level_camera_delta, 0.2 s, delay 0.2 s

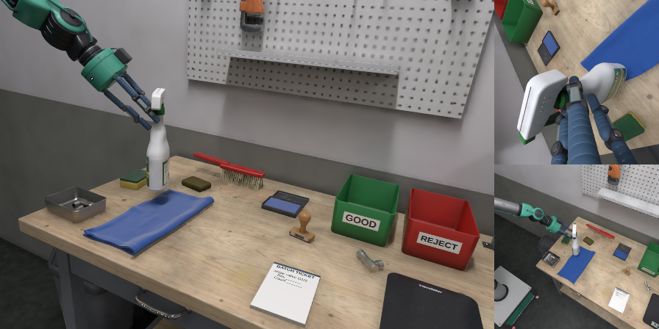R -236 216 903, 70 71 5, -29 35 -89, 35. Camera 468, 3 34 94, 100 -8 0

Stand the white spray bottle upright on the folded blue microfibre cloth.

R510505423500514499465
